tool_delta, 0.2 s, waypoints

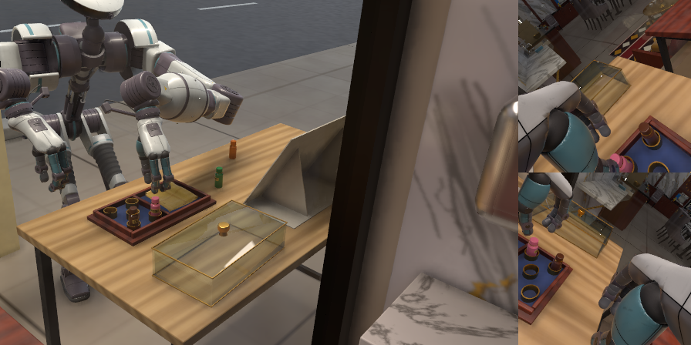R -478 640 1216, 0 100 0, 79 0 -61, 38, tips 21 29 153, 30 87 154, 5 87 154. L -237 672 1299, 0 100 0, -57 0 82, 38, tips 21 -29 154, 30 -86 155, 6 -87 154. Camera 803, 3 43 90, 100 -7 0

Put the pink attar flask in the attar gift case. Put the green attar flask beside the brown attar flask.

R502501500500500500503t500497500i500502500m500502500 L498501498500500500501t500501500i500498500m500499500
